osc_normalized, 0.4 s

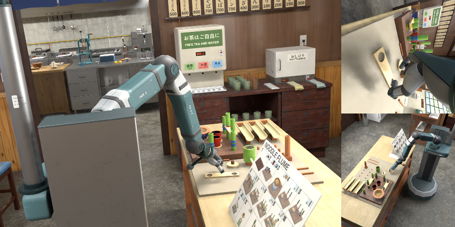R 446 -480 46, -9 -62 -78, 98 -18 2, 27, tips 17 18 106, 17 76 107, 6 44 75. Base. Camera -1006 -117 736, 96 -10 -27, -12 -99 -8

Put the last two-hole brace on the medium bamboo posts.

[-0.004, -0.102, -0.092, 0.011, 0.002, -0.027, 0.44, 0.000, 0.000, 0.000, 0.000, 0.000, 0.000, 0.000, 0.000, 0.000, 0.000, 0.000, 0.000]
